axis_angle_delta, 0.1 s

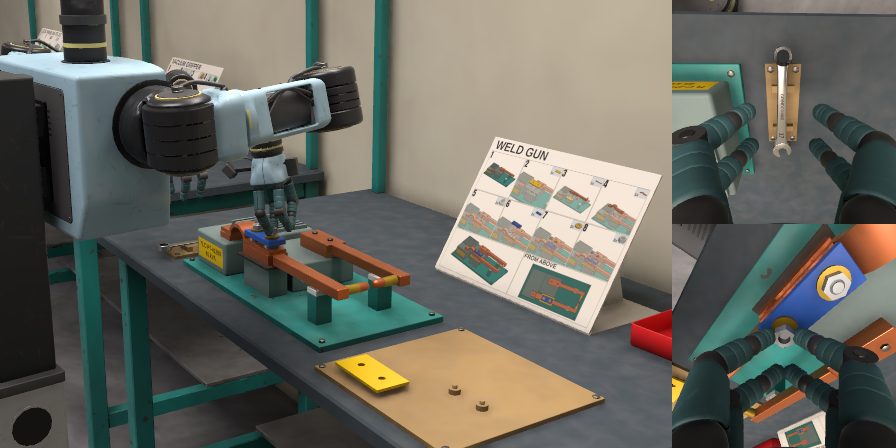R 440 66 134, 10 -13 -99, 80 60 0, 13, tips 19 -14 130, 19 15 130, -19 7 127, -19 -7 127. L 449 425 130, 3 3 -100, 11 99 3, 49, tips 19 33 131, 19 -32 131, -19 -32 131, -19 33 131. Base. Camera -524 -1290 611, 60 75 -27, 78 -63 1

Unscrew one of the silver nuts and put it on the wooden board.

right position: 0.3 0.2 0.0; rotation: 0.00 -0.04 1.00 14.4; gripper: 0.0; thumb: 0.0 0.5 -0.2; index: 0.0 -1.1 -0.4; middle: 0.0 -0.2 -0.1; ring: 0.0 0.2 -0.1
left position: 0.0 0.0 0.0; gripper: 4.9; thumb: 0.0 0.0 0.0; index: 0.0 0.0 0.0; middle: 0.0 0.0 0.0; ring: 0.0 0.0 0.0
